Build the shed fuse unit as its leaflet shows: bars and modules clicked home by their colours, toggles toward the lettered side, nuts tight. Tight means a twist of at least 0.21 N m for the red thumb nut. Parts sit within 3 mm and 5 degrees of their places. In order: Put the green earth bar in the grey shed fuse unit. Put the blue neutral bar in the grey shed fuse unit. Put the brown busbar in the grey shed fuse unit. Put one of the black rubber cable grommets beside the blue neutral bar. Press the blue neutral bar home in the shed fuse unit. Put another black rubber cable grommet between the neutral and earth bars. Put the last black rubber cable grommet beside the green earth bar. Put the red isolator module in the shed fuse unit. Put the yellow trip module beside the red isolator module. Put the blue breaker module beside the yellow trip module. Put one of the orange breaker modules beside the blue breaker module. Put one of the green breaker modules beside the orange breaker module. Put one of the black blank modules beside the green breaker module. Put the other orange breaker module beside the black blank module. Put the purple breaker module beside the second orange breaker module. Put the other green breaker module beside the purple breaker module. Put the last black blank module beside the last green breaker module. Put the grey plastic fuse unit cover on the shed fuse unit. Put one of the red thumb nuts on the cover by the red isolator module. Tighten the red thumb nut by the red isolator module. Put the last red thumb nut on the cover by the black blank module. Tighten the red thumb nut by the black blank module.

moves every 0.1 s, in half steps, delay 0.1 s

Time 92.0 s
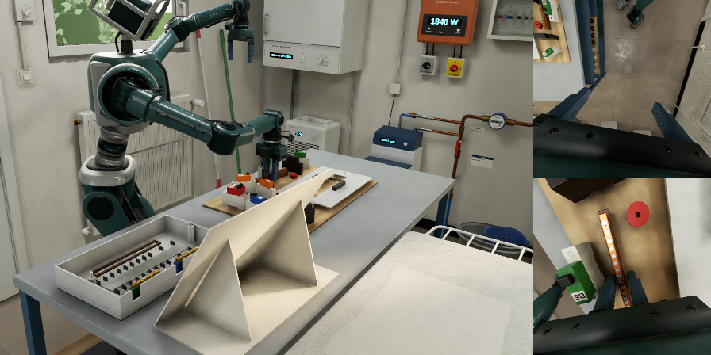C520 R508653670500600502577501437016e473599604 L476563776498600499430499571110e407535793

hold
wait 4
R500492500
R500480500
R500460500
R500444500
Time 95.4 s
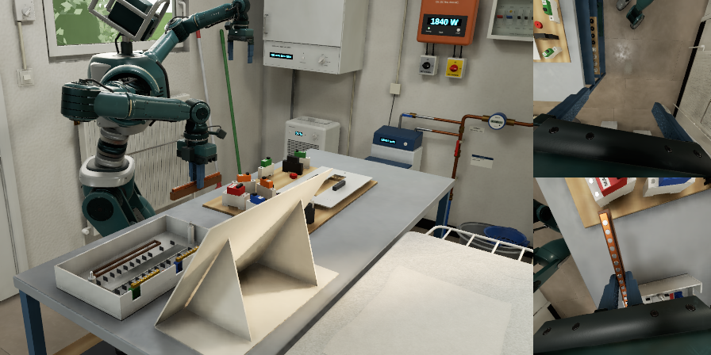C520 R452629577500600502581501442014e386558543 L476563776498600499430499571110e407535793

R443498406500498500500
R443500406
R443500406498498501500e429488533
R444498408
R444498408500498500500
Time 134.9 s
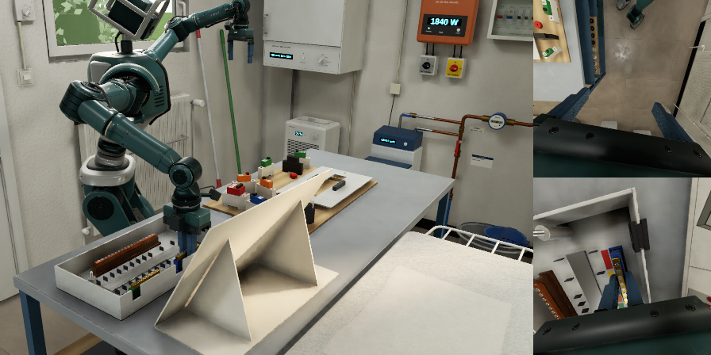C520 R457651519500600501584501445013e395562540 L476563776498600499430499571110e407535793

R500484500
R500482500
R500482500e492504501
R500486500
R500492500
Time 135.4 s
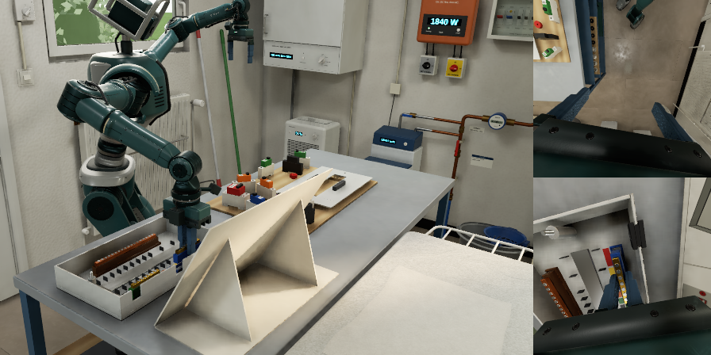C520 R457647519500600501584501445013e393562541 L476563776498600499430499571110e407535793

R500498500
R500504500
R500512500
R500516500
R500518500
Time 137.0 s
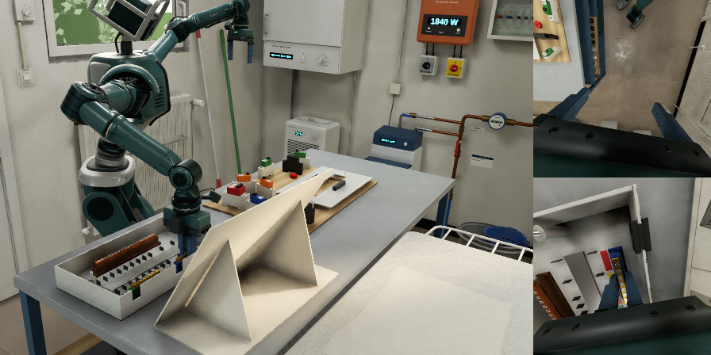C520 R457653519500600501584501445013e396563540 L475563776498600499430500571110e407535793

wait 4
R499514498
R499512498
R500508500
R500504500
R500502500
R500500500
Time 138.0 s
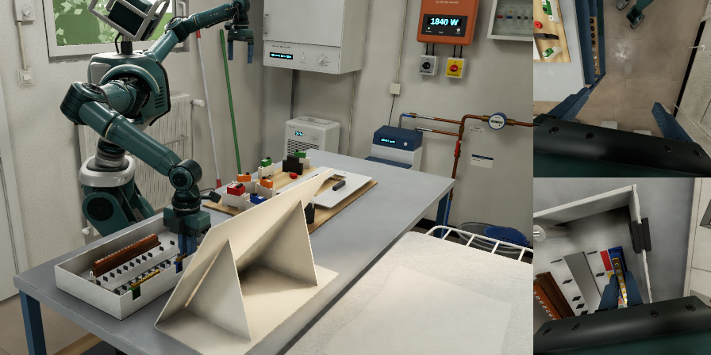C520 R457653519500600501584501445013e395563540 L476563776498600499430499571110e407535793

hold
hold
hold
hold
hold
hold
R500498500
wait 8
R500496500
hold
hold
hold
hold
R500494500
hold
hold
R499492498
hold
R500496500
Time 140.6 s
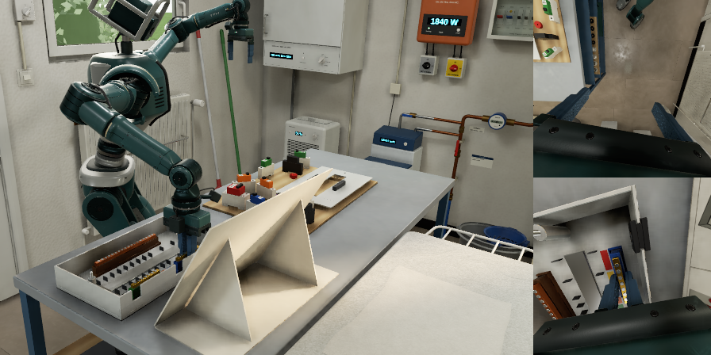C520 R457652519500600502584501445013e395563540 L476563776498600499430499571110e407535793

R500502500
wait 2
R500500500
R500496500
R500488500
R501482502
R499480503
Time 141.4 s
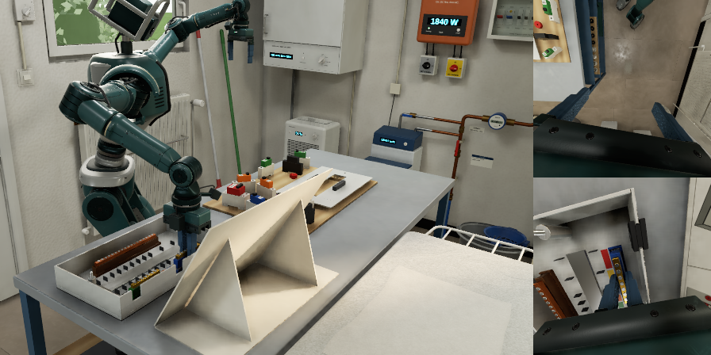C520 R457650519500600501584501445013e394562541 L476563776498600499430499571110e407535793

R500480500
R500484500
R500490500
R500498500
R500506500
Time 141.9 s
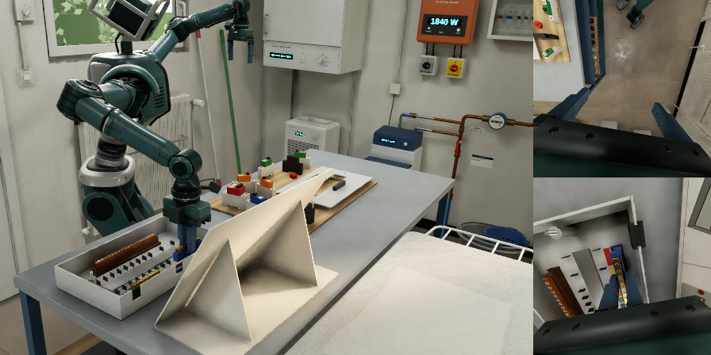C520 R457647519500600501584501445013e393562541 L476563776498600499430499571110e407535793

R500514500
R500518500
R500518500
R500516500
R500514500
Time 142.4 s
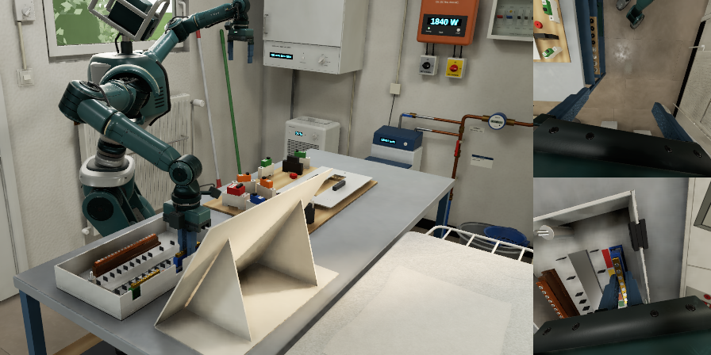C520 R457651519500600501584501445013e395562540 L476563776498600499430499571110e407535793

R500512500
R500510500
R500510500
R500510500
R500510500
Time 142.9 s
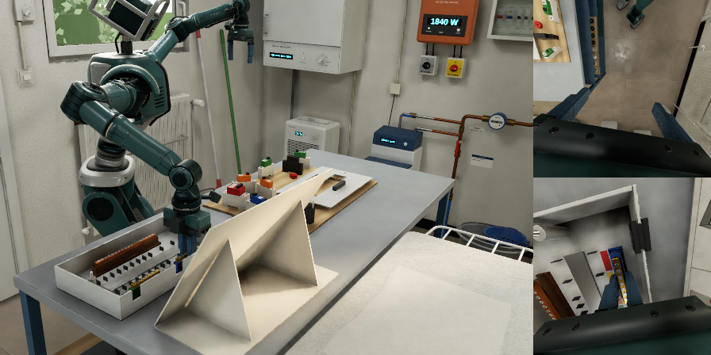C520 R457653519500600501584501445013e396563540 L476563776498600499430499571110e407535793

R500512500
R500514500
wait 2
R500510500
R500508500
R499504498
R499500498
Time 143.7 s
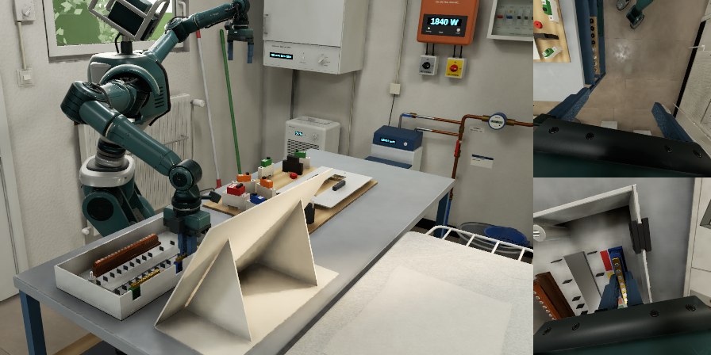C520 R457653519500600501584501445013e396563540 L476563776498600499430499571110e407535793

hold
R500498500
hold
hold
R500498500500500500509
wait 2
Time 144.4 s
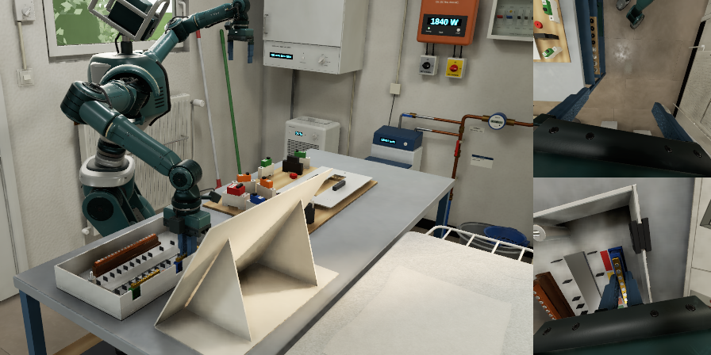C520 R457653519500600501584501445013e396563540 L476563776498600499430499571110e407535793

R499498498500500500509
R500498500500500500509
hold
R500496500500500500509
hold
R500494500
hold
R500492500500500500509
Re496506500
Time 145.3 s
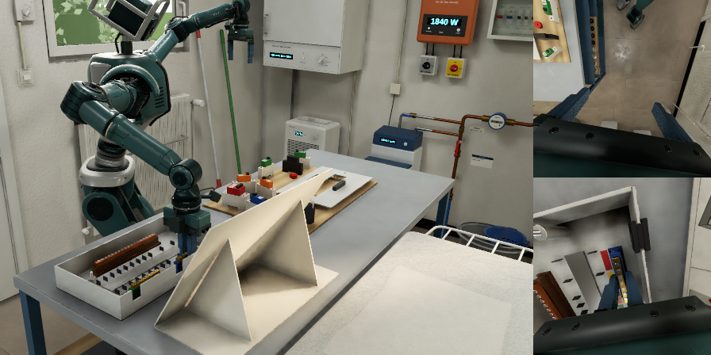C520 R457652519500600502584501445014e395562540 L476563776498600499430499571110e407535793

hold
R500500500
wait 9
R500500500
hold
hold
hold
R500500500500500500490
hold
R500496500
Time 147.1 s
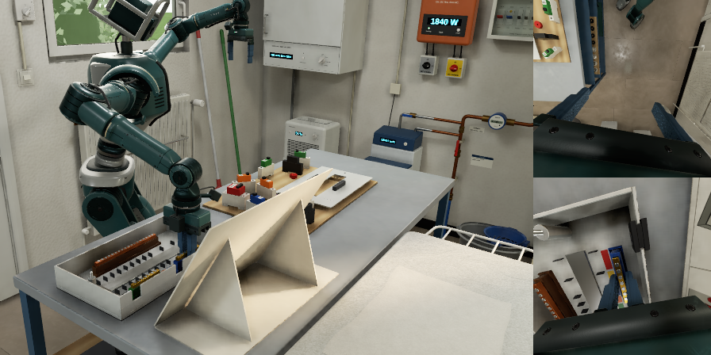C520 R457652519500600502584501445014e395563540 L476563776498600499430499571110e407535793

R500494500
R500488500
R500482500
R500480500
R500480500
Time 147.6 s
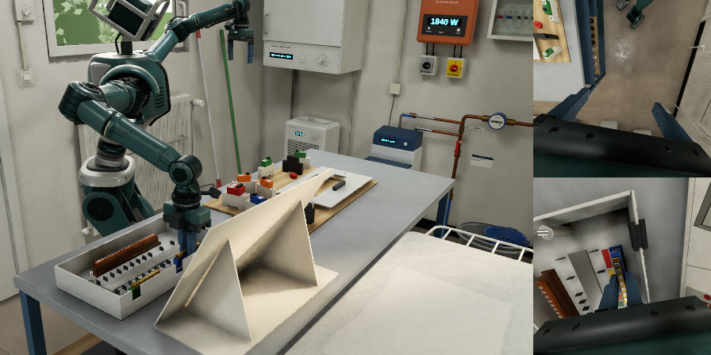C520 R457649519500600502584501445013e394562541 L476563776498600499430499571110e407535793

R500486500
R500492500
R500498500
R500504500
R498512501
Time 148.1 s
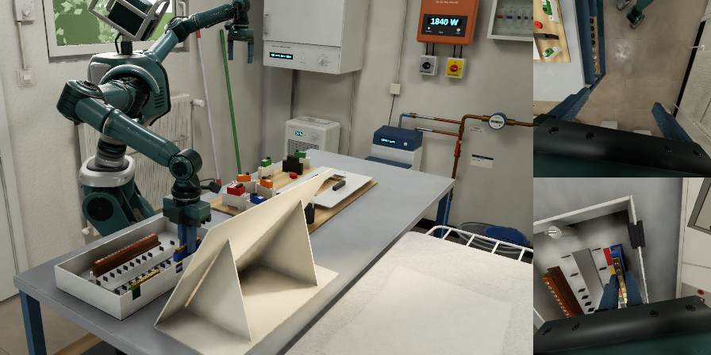C520 R457647519500600502584501445013e393562541 L476563776498600499430499571110e407535793

R498518501
R500520500
R500518500
R500514500
R500510500
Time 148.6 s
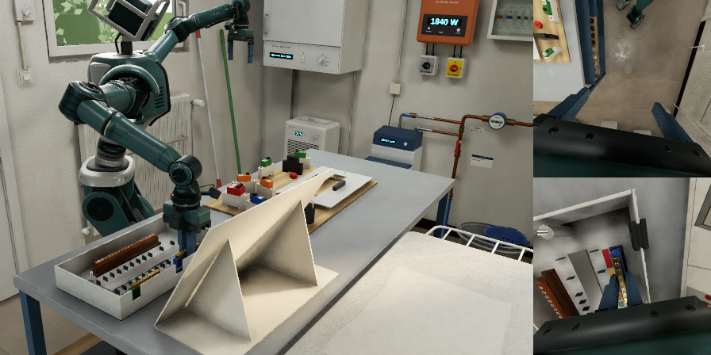C520 R457651519500600502584501445013e395563540 L476563776498600499430499571110e407535793

R500510500
R500510500
R500510500
R500512500
hold
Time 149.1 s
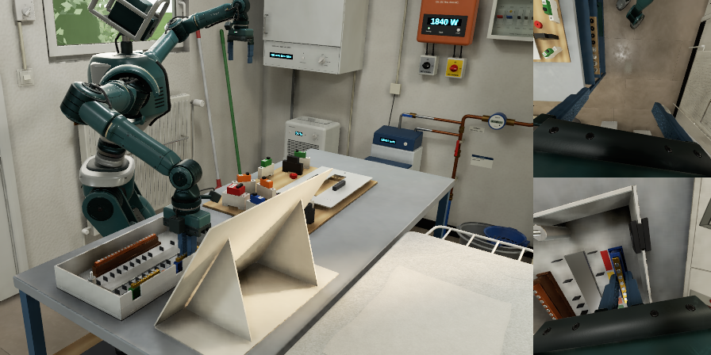C520 R457653519500600502584501445013e396563540 L476563776498600499430499571110e407535793

R500514500
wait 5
R500510500
R500506500
R500502500
R500500500
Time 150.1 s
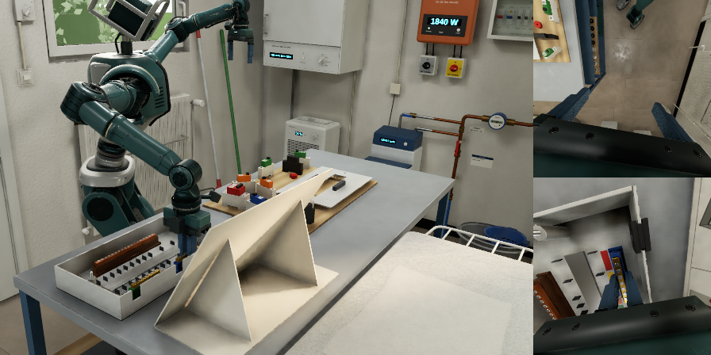C520 R457653519500600502584501445013e396563540 L476563776498600499430499571110e407535793

R500498500
hold
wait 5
R500498500500500500515
R500498500500500500513
hold
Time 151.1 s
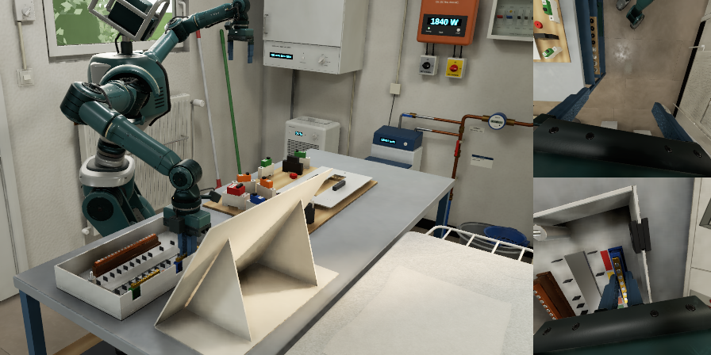C520 R457653519500600502584501445023e395563540 L476563776498600499430499572110e407535793

hold
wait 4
R498500494
R493500488
R484500474
R475500462
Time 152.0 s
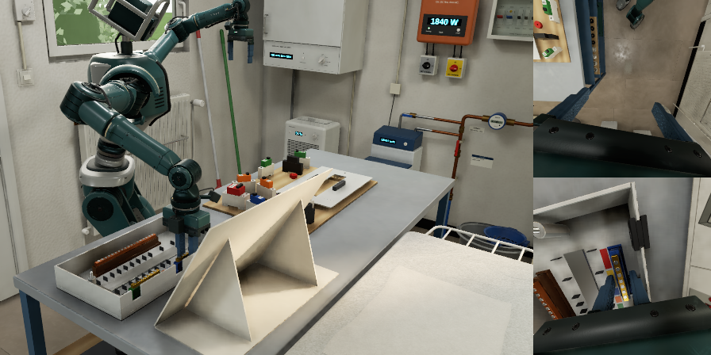C520 R456653517500600502584501445026e395563540 L476563776498600499430499571110e407535793

R469502452
R465502447
R464502443e491508499
R460502440
R462502439
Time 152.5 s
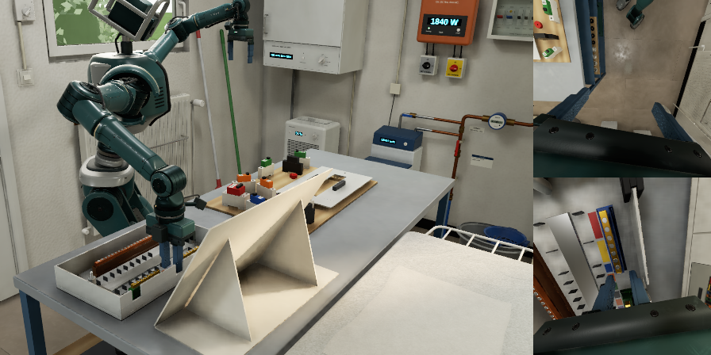C520 R448653504500600502584501445026e393564540 L476563776498600499430499572110e407535793

R463500441
R468500450
R471500457
R480500469
R488500479
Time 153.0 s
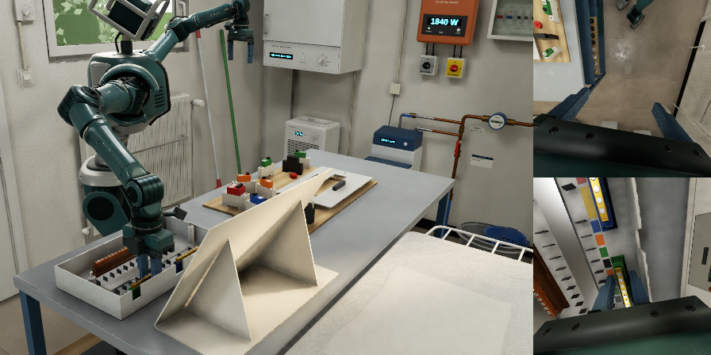C520 R439653491500600502584501445026e394566540 L476563776498600499430499571110e407535793

hold
hold
hold
R498500501500500500481
hold
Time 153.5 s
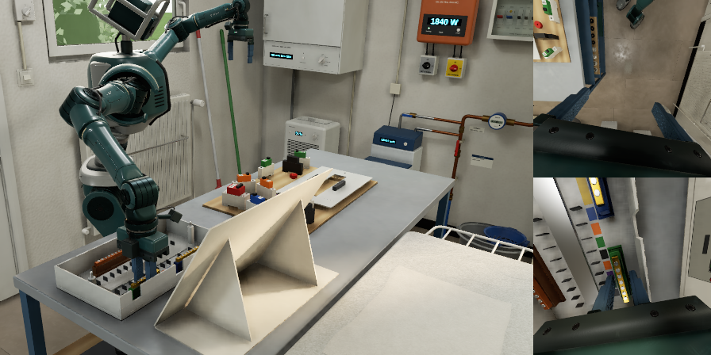C520 R438653489500600502584501445022e395566540 L476563776498600499430499571110e407535793

hold
R500500500
hold
hold
hold
hold
hold
hold
hold
R500498500
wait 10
R500496500
hold
hold
R500498500
R500500500500500500514
R500500500500500500513
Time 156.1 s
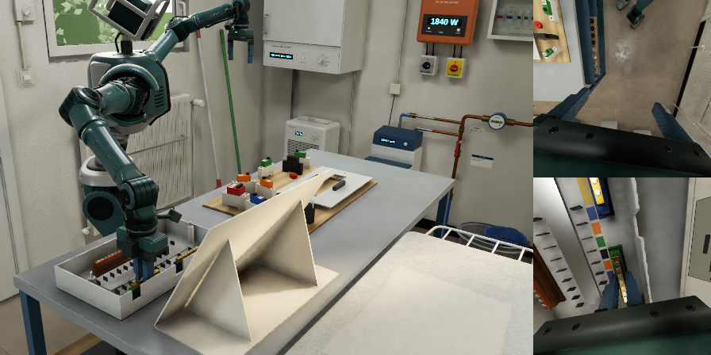C520 R438653489500600502584501445015e395566540 L476563776498600499430499571110e407535793

hold
hold
hold
R500494500
R500486500
R498476501
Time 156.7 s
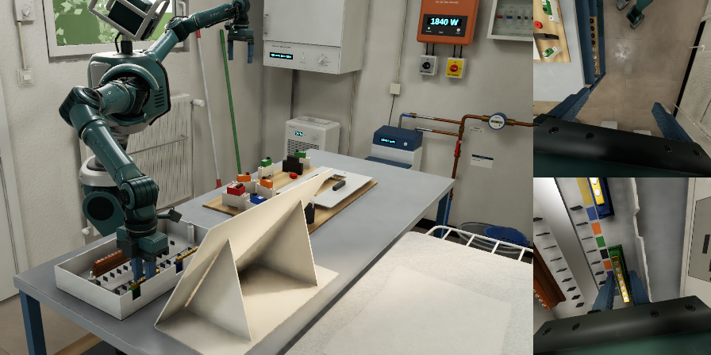C520 R438652489500600502584501445026e394565540 L476563776498600499430499571110e407535793

R498468501
R497468508
R491472516
R479482536e455480511
R468492557e442474516
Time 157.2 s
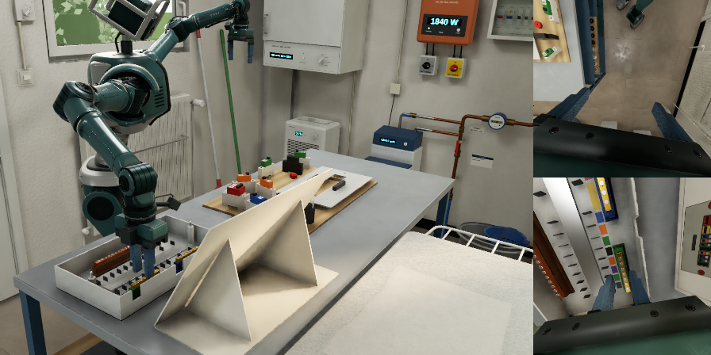C520 R436645491500600502584501445026e388561542 L476563776498600499430499571110e407535793

R459498578e429466522
R452500589
R448502594
R449502590
R459504573
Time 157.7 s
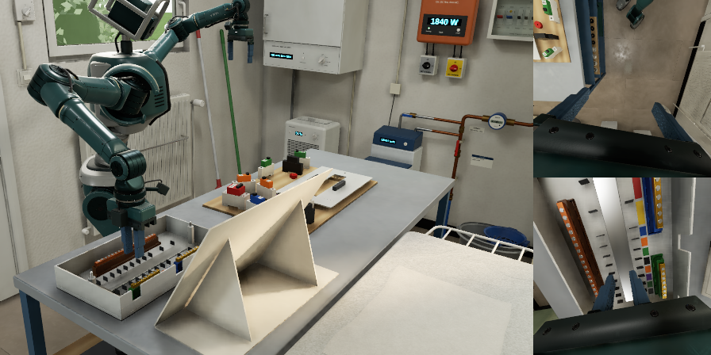C520 R425645512500600501584501445026e370551549 L476563776498600499430499571110e407535793

R469508554e467484521
R482516530e485498510
R491524516e498506501
R498530505e508510493
R501532502e511512489
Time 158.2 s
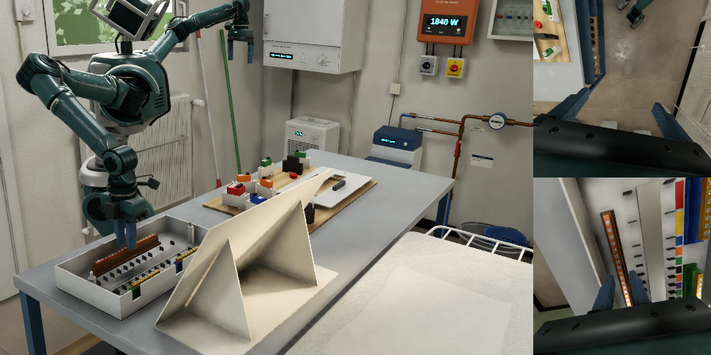C520 R419648523500600502584501445026e367550551 L476563776498600499430499571110e407535793

R502526499e509510490
R500516500
hold
R500502500
hold
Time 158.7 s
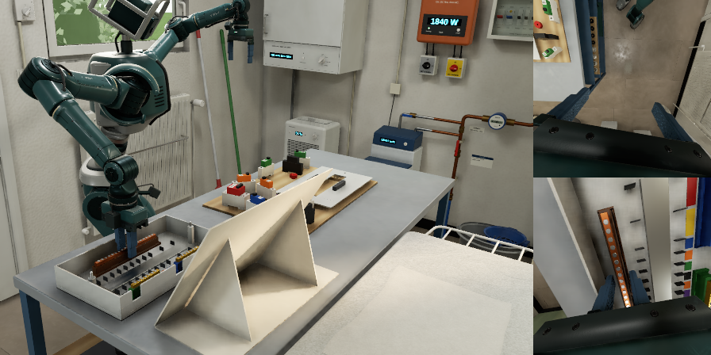C520 R419653523500600502584501445026e368551550 L476563776498600499430499571110e407535793

R500500500500500500481
R500500500
hold
hold
hold
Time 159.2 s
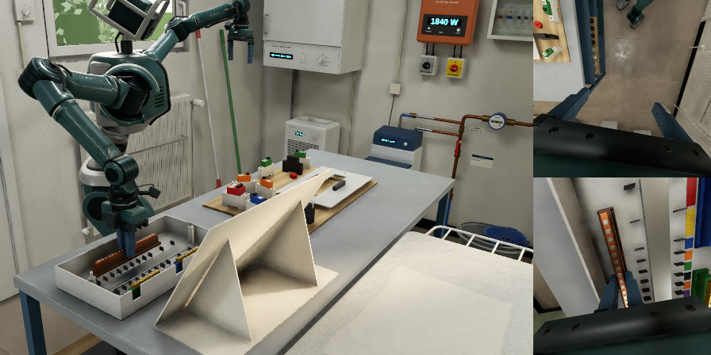C520 R419653523500600502584501445014e368551550 L476563776498600499430499572110e407535793

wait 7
R500502500
hold
hold
hold
R500500500
hold
hold
hold
hold
hold
hold
R500502500500500500514
R500502500500500500513
hold
hold
R500498500
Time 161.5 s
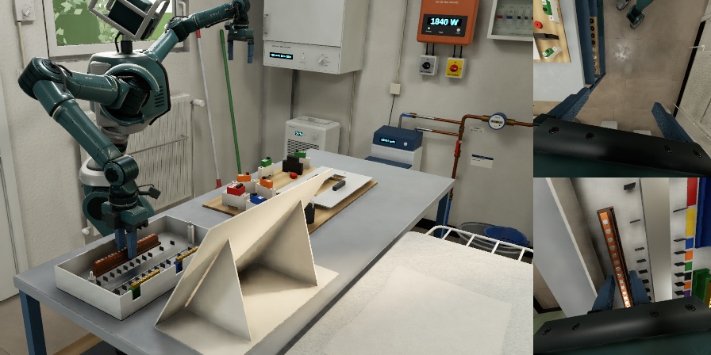C520 R419653523500600502584501445027e369551550 L476563776498600499430499571110e407535793

R500492500
R500480500
R501460502
R499444503
R501436502
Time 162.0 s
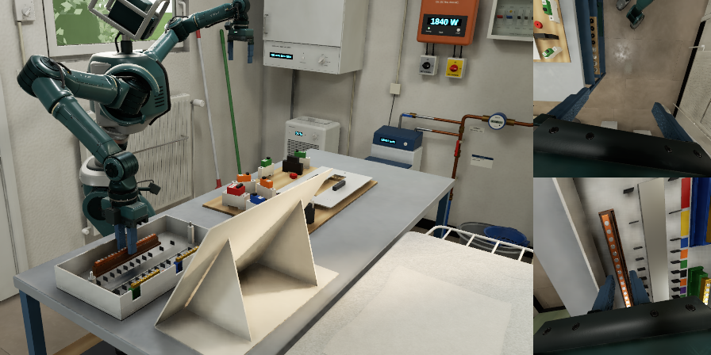C520 R419647523500600502584501445027e366548552 L476563776498600499430499571110e407535793

R503434503500502500500e480480520
R513448517500506500500
R526466535500510500504
R542484555500514500500
R555496571500518500500
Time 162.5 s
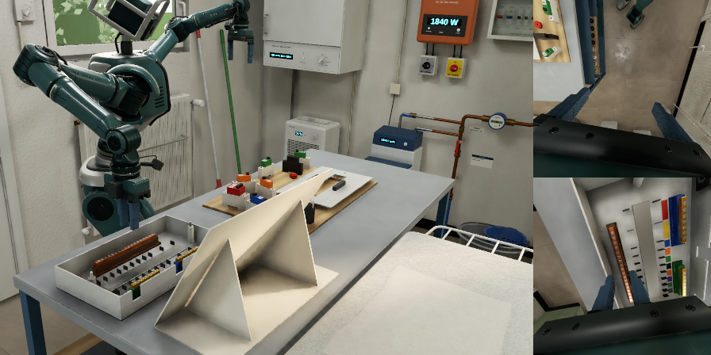C520 R423634528500600501581501441030e365543555 L476563776498600499430499571110e407535793

R563502583500522500500
R566502590500524500500e545500479
R569500592502526499500
R569500592502526499500
R568500590500526500500
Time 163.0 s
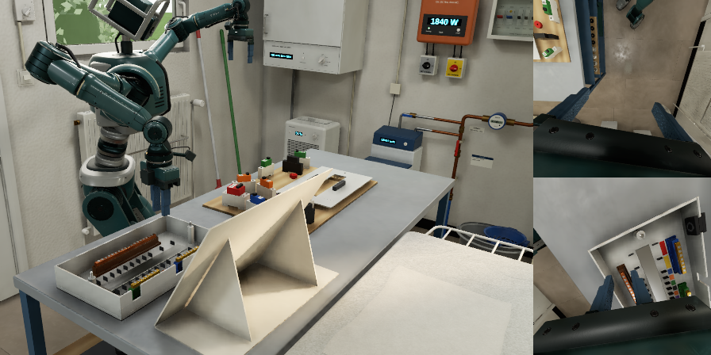C520 R440634550500600501567501426031e377542550 L476563776498600499430499571110e407535793

R566500590500524500505
R566500590502524499500
R566500589502524499500
R568500590500526500500
R570498589500526500500
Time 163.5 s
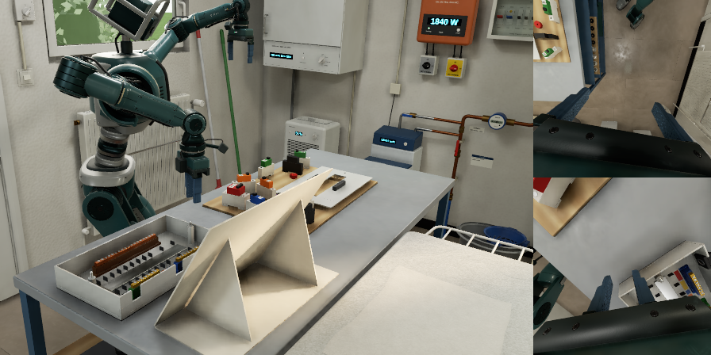C520 R457634574500600501550501413036e398554542 L476563776498600499430499571110e407535793

R570498589500526500500
R567500588500524500500
R568500590500524500500
R568500590501526497504
R568504590501526497500e607590551
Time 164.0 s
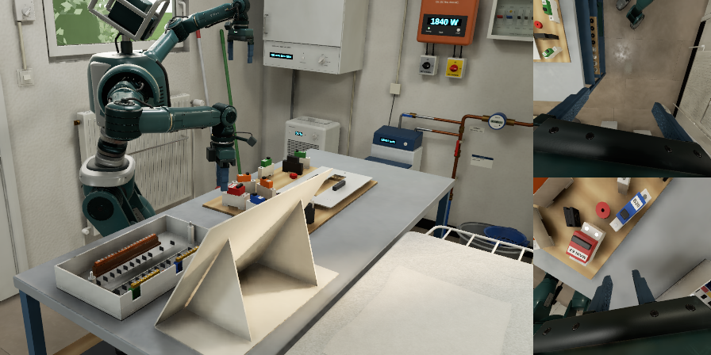C520 R476634598500600501529501404036e427582545 L476563776498600499430499571110e407535793

R568506590500524500500e606574565
R561510582500520500500
R550516571500518500500
R536514550499514498500
R523506532499508498503
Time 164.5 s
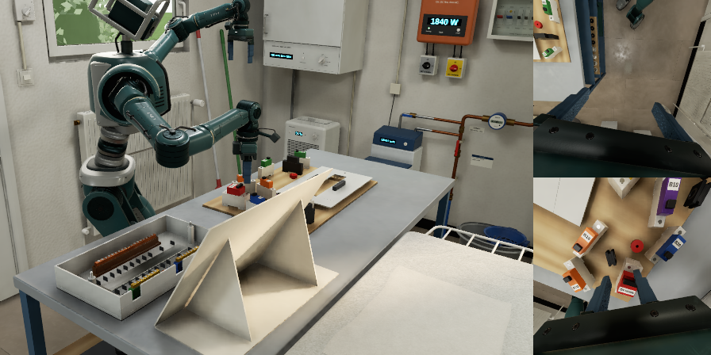C520 R491636619500600501509501400040e448596560 L476563776498600499430499571110e407535793

R509500514
R504500505502500499495
hold
R499500498500500500500
hold
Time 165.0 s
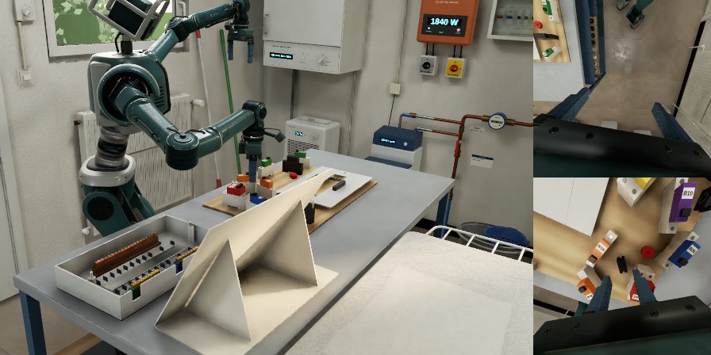C520 R494636621501600501507501400038e449596562 L476563776498600499430499571110e407535793

hold
hold
R500506500500500500497
R498514501500500500489
R498526501500498500500
R498536501500498500495
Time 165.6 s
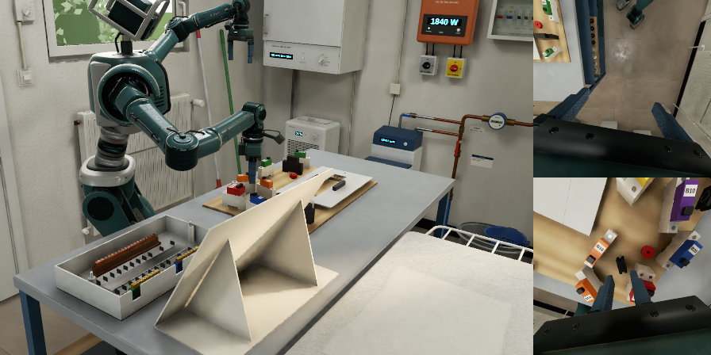C520 R493639621501600501508501400027e449597561 L476563776498600499430499571110e407535793

R498546501500498500500
R498552501
R498550501
R500544500
R502532499
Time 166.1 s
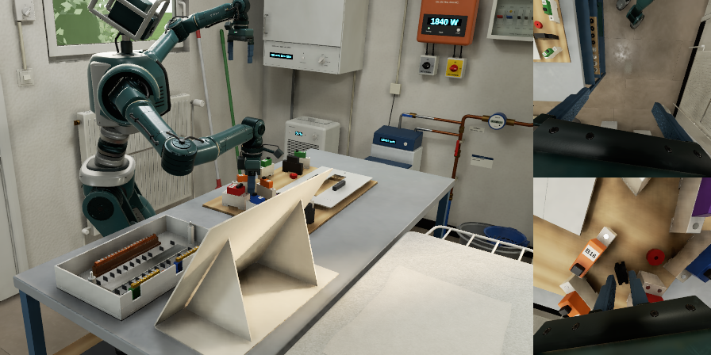C520 R493651621501600501509501400024e447601562 L476563776498600499430499571110e407535793

R500520500
R500508500
hold
hold
R500500500500500500485
hold
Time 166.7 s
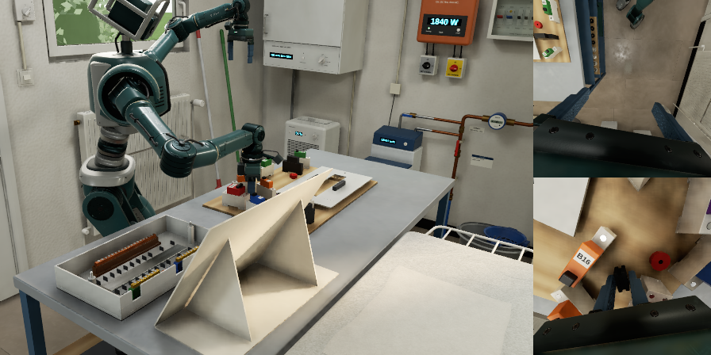C520 R493654621501600501509501400024e447602562 L476563776498600499430499571110e407535793

hold
hold
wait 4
R500490500
R500480500
R500460500
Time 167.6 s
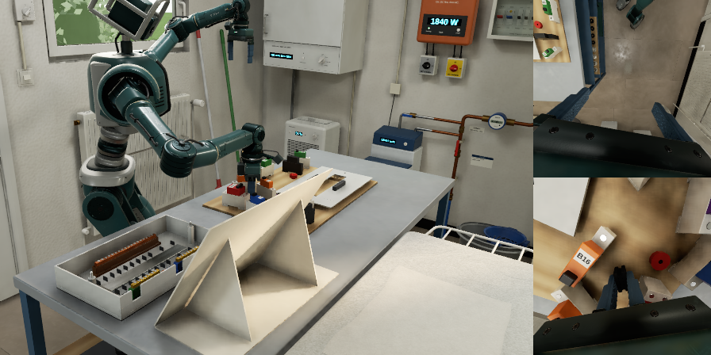C520 R493653621501600501509501400017e447601562 L476563776498600499430499571110e407535793

R500444500
R502428499
R500424496
R494434485501496502500
R488450468501492502500
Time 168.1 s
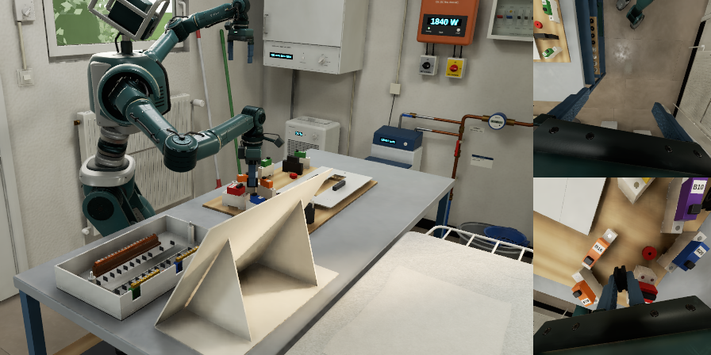C520 R493637621501600501509501400017e449596561 L476563776498600499430499571110e407535793

R482470441500488500500
R476486419500482500500
R470496404500480500500
R467500395500478500500
R468500392500478500500
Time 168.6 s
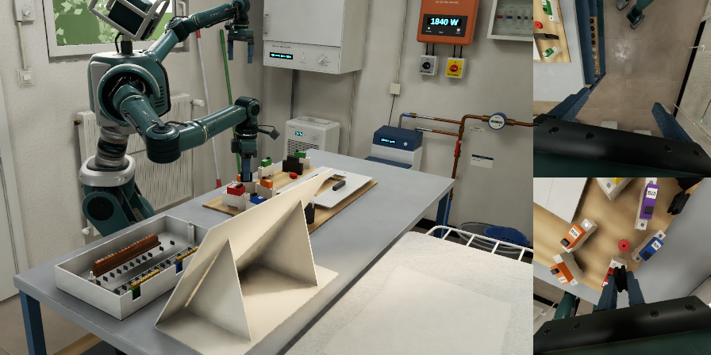C520 R487631602501600501523501403017e432584547 L476563776498600499430499572110e407535793

R469500394500476500500
R469500394500476500500
R466500393498478501500
R466500393498478501500e429432493
R467498395500476500500
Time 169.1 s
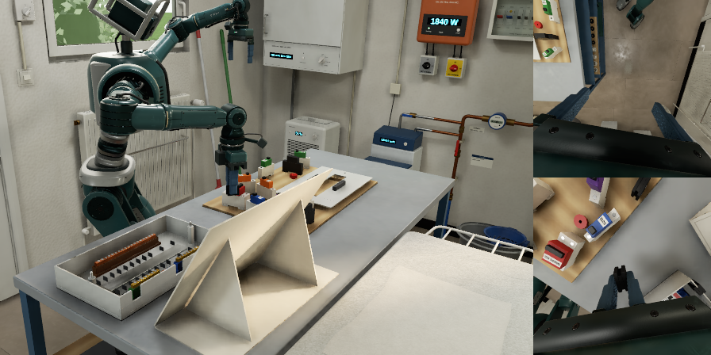C520 R478631573501600501542501409017e410564541 L476563776498600499430499571110e407535793

R466498393500476500500
R466498393500478500500
R466500393500478500500
R466500393500476500500
R468500392498476501500
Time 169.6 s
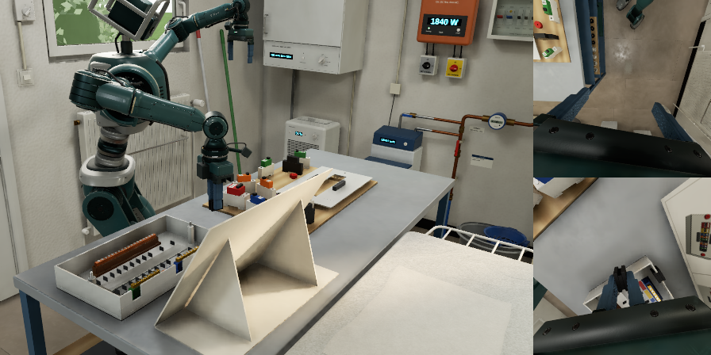C520 R469631545500600502560501420017e398553542 L476563776498600499430499571110e407535793

R469498390498476501500e479498501
R468500392498476501500
R466502393500476500500
R467512395500476500500
R469522401500478500500
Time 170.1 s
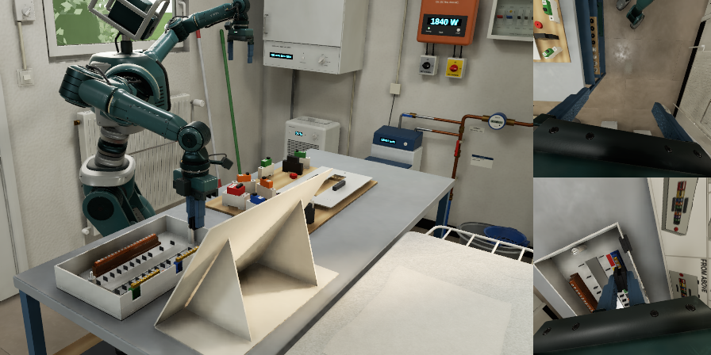C520 R460631517500600502576501435017e395554542 L476563776498600499430499571110e407535793

R474536416498482501500
R482542434498486501500
R490536461498490501500
R496524482
hold
